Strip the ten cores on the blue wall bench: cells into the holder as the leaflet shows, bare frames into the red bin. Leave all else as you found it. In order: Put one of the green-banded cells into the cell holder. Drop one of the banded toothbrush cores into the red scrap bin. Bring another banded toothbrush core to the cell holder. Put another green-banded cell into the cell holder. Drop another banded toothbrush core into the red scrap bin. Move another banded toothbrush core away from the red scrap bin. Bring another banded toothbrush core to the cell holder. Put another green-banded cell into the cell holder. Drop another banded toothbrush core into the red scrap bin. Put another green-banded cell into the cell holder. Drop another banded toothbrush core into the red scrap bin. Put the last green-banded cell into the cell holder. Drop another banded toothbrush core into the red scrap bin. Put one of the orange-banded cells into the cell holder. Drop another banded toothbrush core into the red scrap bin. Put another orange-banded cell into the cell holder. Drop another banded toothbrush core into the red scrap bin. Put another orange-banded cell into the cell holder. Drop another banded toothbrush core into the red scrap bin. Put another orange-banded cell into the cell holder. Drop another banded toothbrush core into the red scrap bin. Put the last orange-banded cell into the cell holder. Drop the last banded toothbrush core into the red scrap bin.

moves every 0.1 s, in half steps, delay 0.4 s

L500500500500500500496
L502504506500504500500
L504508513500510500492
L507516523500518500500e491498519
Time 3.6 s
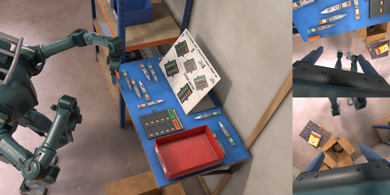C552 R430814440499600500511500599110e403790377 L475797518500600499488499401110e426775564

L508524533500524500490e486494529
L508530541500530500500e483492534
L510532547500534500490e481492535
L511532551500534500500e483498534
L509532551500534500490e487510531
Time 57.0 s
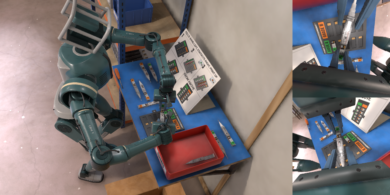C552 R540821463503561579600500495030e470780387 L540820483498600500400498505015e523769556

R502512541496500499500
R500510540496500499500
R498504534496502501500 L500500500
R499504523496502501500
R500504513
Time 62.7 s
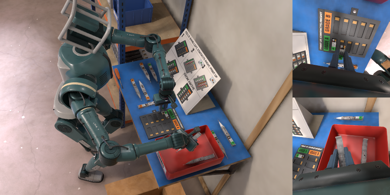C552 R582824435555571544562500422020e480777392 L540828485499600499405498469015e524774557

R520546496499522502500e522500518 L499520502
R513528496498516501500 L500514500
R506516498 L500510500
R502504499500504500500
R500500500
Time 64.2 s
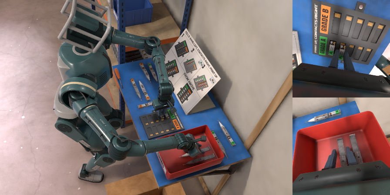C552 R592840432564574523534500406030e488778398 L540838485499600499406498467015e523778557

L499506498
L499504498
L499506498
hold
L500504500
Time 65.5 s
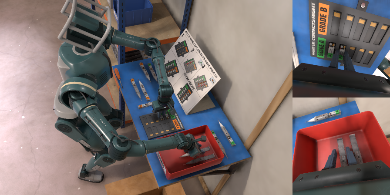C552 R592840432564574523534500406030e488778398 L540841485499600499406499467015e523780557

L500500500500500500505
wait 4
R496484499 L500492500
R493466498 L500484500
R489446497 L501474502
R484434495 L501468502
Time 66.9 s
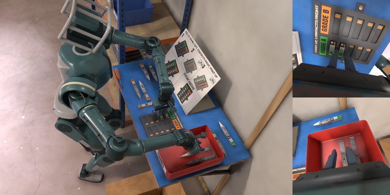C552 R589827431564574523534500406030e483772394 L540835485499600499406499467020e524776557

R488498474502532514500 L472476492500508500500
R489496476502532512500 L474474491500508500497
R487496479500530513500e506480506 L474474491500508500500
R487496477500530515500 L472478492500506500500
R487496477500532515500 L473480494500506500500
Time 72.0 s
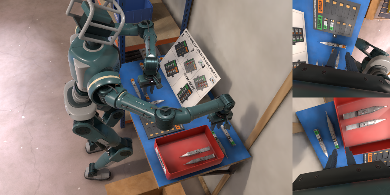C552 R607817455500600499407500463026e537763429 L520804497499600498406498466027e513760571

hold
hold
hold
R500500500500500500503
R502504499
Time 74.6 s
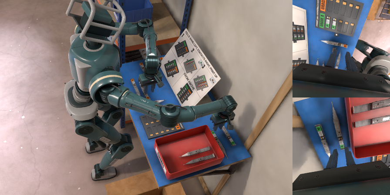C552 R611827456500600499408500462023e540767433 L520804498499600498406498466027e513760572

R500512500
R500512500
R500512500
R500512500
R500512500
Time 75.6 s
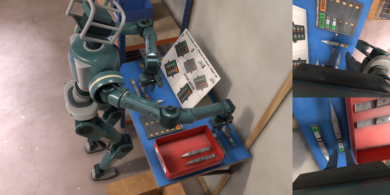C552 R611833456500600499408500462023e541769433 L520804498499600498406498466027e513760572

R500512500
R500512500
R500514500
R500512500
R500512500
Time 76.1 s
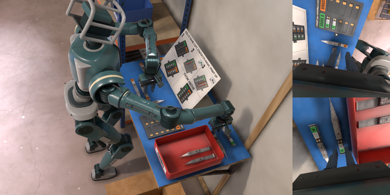C552 R611836456500600499408500462023e541771434 L520804498499600498406498466027e513760572

R501512502
R500514500
R500512500
R500512500
R498512501
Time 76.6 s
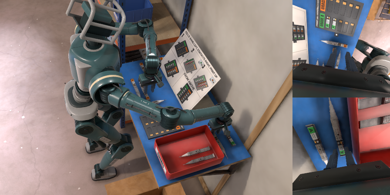C552 R611839456500600499408500462023e541772434 L520804498499600498406498466027e513760572

R498510501
hold
hold
hold
R500502500
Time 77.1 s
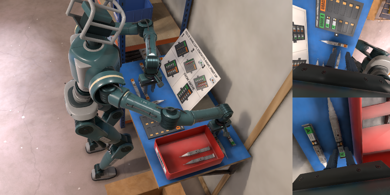C552 R611843456500600499408500462023e541774434 L520804498499600498406498466027e513760572

hold
R500502500
R500500500500500500477
hold
hold
hold
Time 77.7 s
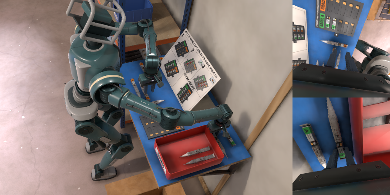C552 R611843456500600499408500462023e541774434 L520804498499600498406498466027e513760572

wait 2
R500486500 L500496500
R502468499 L500490500
R502446499 L500484500
R500432500 L500480500e496476499
R496422501 L500478500e494468500
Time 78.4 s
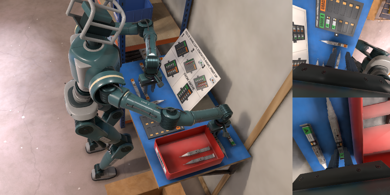C552 R611843456500600499408500462015e541773434 L520804498499600498406498466027e513760572

R493420504 L500476500e494470500
R482436510 L500476500e496478499
R469456514 L500476500e495484497
R448480516500502500500 L500478500e493482498
R431494521 L500478500e494478500
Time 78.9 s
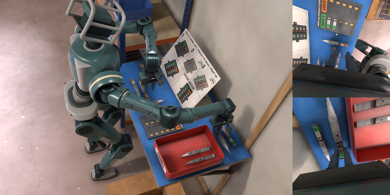C552 R610827456500600499407500462015e540766432 L520799498499600499406498466027e512754571

R422498524501504502500 L500476500e492474500
R420498526 L498476501e492474500
R421498528501502502500 L498478501e494480500
R420498533501502502500 L498476501e495484497
R426504539501502502500 L498482501e493486498
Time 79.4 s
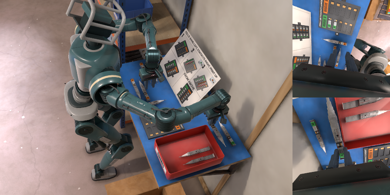C552 R598818461501600499407501463015e533763422 L520793498499600498406498466027e511749571

R437506548501502502500 L500486500e494482500
R452510561 L500492500e496488499
R462514572
R469516576e529492535 L501500502
R474514579e531488541
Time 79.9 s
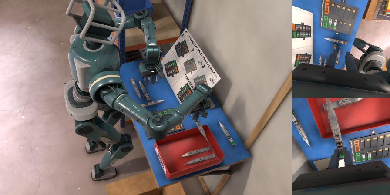C552 R578819469501600499406500465015e527763415 L520787498499600499406498466027e509744571

R471512576
R470508572
R468508573
R468514574
R468518574
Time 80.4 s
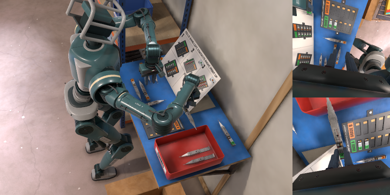C552 R568822489500600499406499466015e535762425 L520787498499600498406498466027e508743571

R468520574
R468520574
R471520576e524498566
R473520575
R472522573
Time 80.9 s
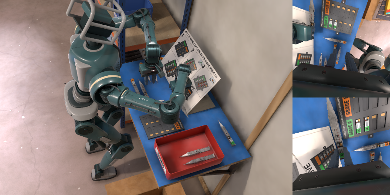C552 R560826508500600499406499466015e542762439 L520786498499600499406498466027e508743571

R468522574
R468522573
R473532556
R484540536
R495540516
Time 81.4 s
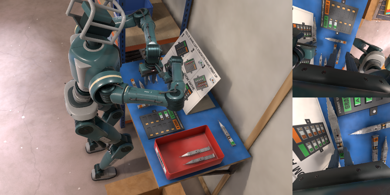C552 R552832529500600499406499466015e548763458 L520786498499600499406498466027e509743571

R501534502
R501520498
hold
hold
hold
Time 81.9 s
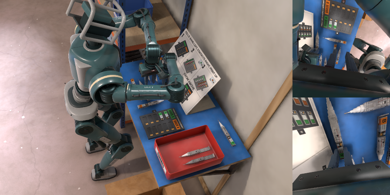C552 R547841539500600499406499466015e549768467 L520786498499600499406498466027e509743571

R500500500
R500502500
R499504498
R498506499
R499506498
R500506500
R500506500
R500500500
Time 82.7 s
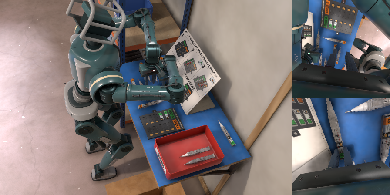C552 R547843539500600499406500466015e549769467 L520786498499600498406498466027e509743571

hold
hold
hold
hold
hold
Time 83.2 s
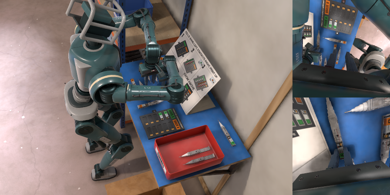C552 R547843539500600499406500466015e549769467 L520786498499600498406498466027e509743571

R500500500500500500514
R500500500500500500510
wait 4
R500486500
R500470500
R501448502
R501436498
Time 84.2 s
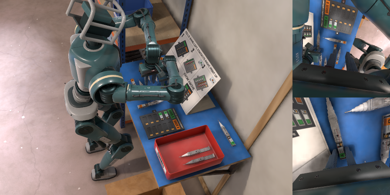C552 R547843539500600499406500466025e549769467 L520786498499600498406498466027e509743571

R508440479499500498500
R519454459498500499505
R527468439496500499500
R530480428493500498500
R530486422493500498497
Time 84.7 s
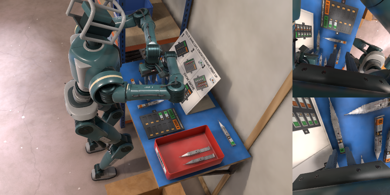C552 R547833539500600499406500466025e549764466 L520786498499600498406498466027e509743571

R531488417493500498500
R531490417493500498500
R532492421493500498500
R534492425493500498500e477492446
R535490424493500498500
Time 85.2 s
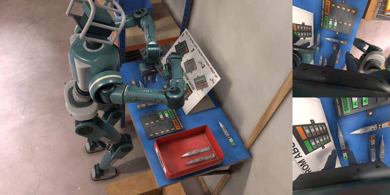C552 R554825521502600495406500466027e545760448 L520786498499600498406498466027e509743571

R535486424495502497505
R535484424493502496500
R537484422489500493500
R537486422487500491497
R537492424486500490500
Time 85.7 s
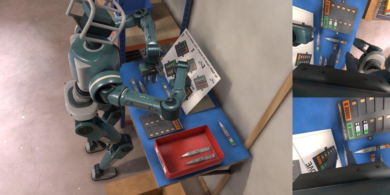C552 R563822500504599489406500466027e539759433 L520786498499600498406498466027e509743571

R537494424486500488500
R537496422486500488500e479498473
R539496421484500488500
R541496421484500488500
R541496423484500488500
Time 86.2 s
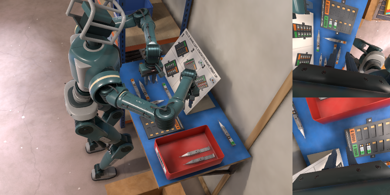C552 R572819481510598481406503466029e534760425 L520786498499600498406498466027e509743571

R543496422486500488500
R544496424486498488500
R545496434486498490500
R550496451489500491500
R561500488e523490528
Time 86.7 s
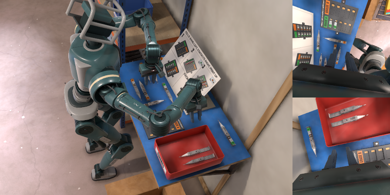C552 R584818458521592467407509465029e528761416 L520786498499600498406498466027e509743571

R572506518
R576506531
R573506534
R572508537
R574510538
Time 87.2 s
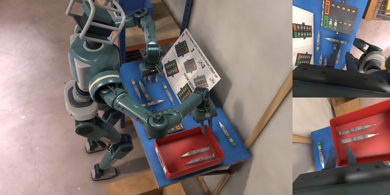C552 R598817446528587459408513464029e531761420 L520787498499600499406499466027e508744571

R569520535
R558534532
R543552524
R530562516
R518556511
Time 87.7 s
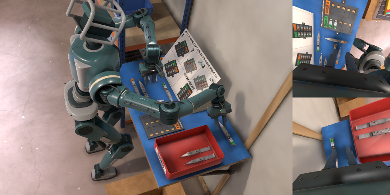C552 R616819454528587459408512464029e541761435 L520786498499600499406499466027e508743571

R511540507
R506520505499500498500
R502508501
hold
hold
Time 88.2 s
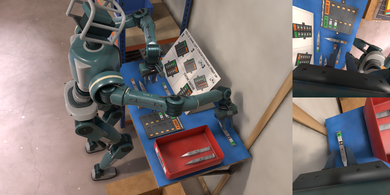C552 R627832460528587459408512464029e547770449 L520786498499600499406498466027e508743571

hold
R498504501
R498508501
R498512501
R501512502
R501512502
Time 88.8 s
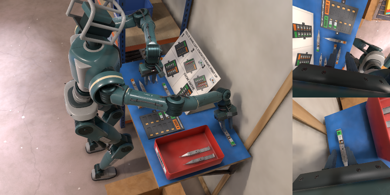C552 R628835460528587459408513464029e547771451 L520786498499600498406498466027e508744571

R501512502
R501512502
R502512501
R502512501
R500510500
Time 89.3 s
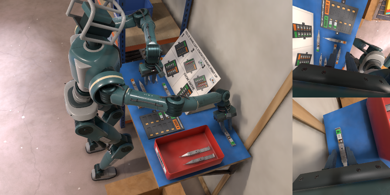C552 R628838461528587459408513464029e547773451 L520786498499600498406498466027e508744571

R500510500
R500510500
R500510500
R499508498
hold
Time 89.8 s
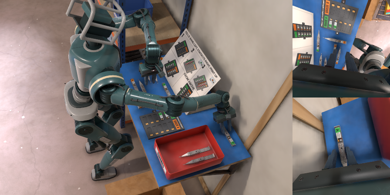C552 R628841461528587459408513464029e548775452 L520786498499600498406498466027e508744571

hold
R500500500
hold
R500500500500500500471
hold
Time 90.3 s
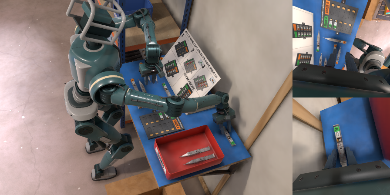C552 R628843461528587459408513464029e548775453 L520786498499600498406498466027e508744571

hold
hold
hold
hold
R498484499
R495466497
